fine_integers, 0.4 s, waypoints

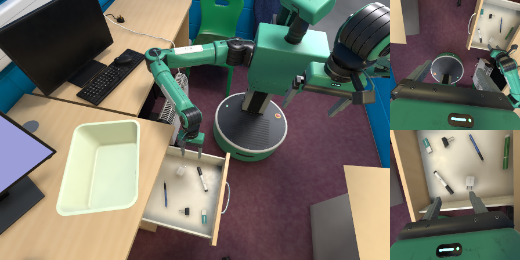R 594 -349 177, 33 10 -94, 2 -99 -10, 68. L 577 -36 611, 0 0 -100, 0 -100 0, 110. Camera 957 -267 1009, -51 -10 -86, -23 97 2
59437,-34941,17750,-29966,-33,-5079,6785,57665,-3614,61101,-31398,-3,26,11000

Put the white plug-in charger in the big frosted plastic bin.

61588,-38200,6441,-31465,3447,-3113,6785,57677,-3625,61091,-31407,-6,15,11000
